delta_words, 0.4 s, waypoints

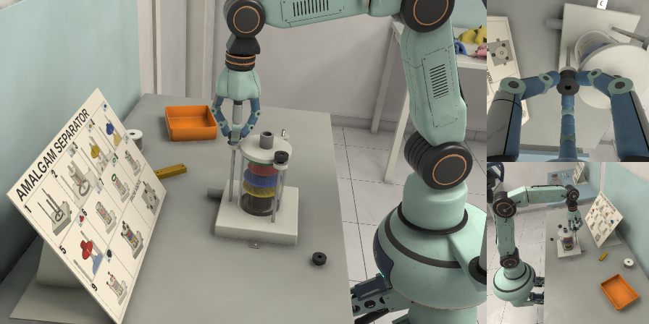R 16 473 927, 0 100 0, 88 0 -48, 23, tips 0 -19 146, 17 10 146, -17 10 146. Base. Camera 685, 4 51 86, 100 -7 0

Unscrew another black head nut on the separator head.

R left 1 up 1 cw 34 open 13t500493500i507504501m493504500
